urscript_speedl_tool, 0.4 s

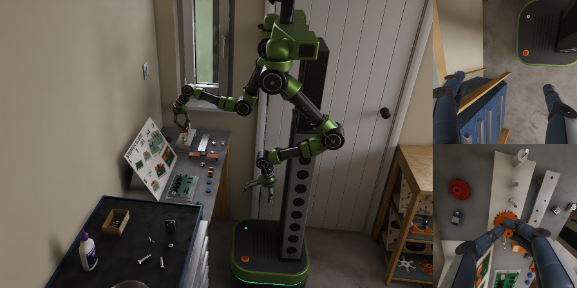R -202 1146 2096, 11 99 -7, 99 -11 12, 0, tips 0 -9 145, 12 6 146, -12 11 146. L 217 1270 1578, -37 92 14, 91 39 -16, 126, tips 0 75 145, 12 -74 147, -12 -74 147. Base. Camera 2083, 0 52 85, 100 0 0

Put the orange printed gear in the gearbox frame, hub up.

speedl(in_tool([0.000, -0.002, 0.022, 0.00, 0.00, 0.00]), a=5) # right
rq_move(255) # right
set_thumb([0.000, 0.000, 0.000]) # right
set_index([0.000, 0.000, 0.000]) # right
set_middle([0.000, 0.000, 0.000]) # right
speedl(in_tool([0.000, 0.000, 0.000, 0.00, 0.00, 0.00]), a=5) # left
rq_move(0) # left
set_thumb([0.000, 0.000, 0.000]) # left
set_index([0.000, 0.000, 0.000]) # left
set_middle([0.000, 0.000, 0.000]) # left
set_base([0.000, 0.000, 0.000])
